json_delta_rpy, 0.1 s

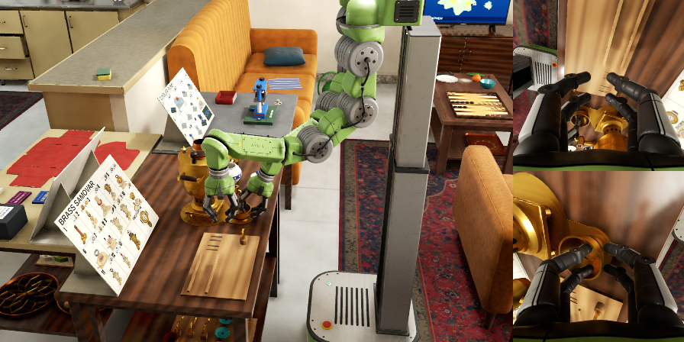R 458 134 37, 39 4 -92, -91 -10 -39, 17, tips 18 -17 147, 18 16 146, -18 16 146, -18 -17 147. L 503 373 170, 0 0 -100, 97 23 0, 22, tips 18 19 147, 18 -19 146, -18 -19 146, -18 19 147. Base. Camera 162 1730 1111, 14 -86 -49, -99 -15 -2

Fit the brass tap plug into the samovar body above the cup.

{"right": {"position": {"x": 0.0, "y": 0.2, "z": 2.1}}, "left": {"grip": 0.17}}
